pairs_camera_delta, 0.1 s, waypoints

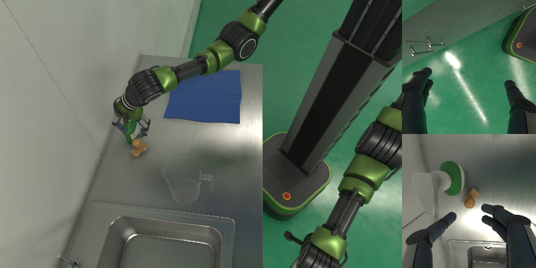R -237 -11 931, -7 58 81, 100 8 2, 45, tips 0 -32 145, 12 30 146, -12 30 146. L 316 395 845, -1 59 81, 60 -65 48, 126, tips 0 75 145, 12 -74 147, -12 -74 147. Camera 1806, -1 -56 -83

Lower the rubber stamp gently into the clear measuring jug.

R: position x=+0 y=+11 z=+17 grip=-1 thumb thumb_x=+0 thumb_y=+1 thumb_z=+0 index index_x=+0 index_y=+0 index_z=+0 middle middle_x=+0 middle_y=+0 middle_z=+0 | L: position x=+0 y=+0 z=+0
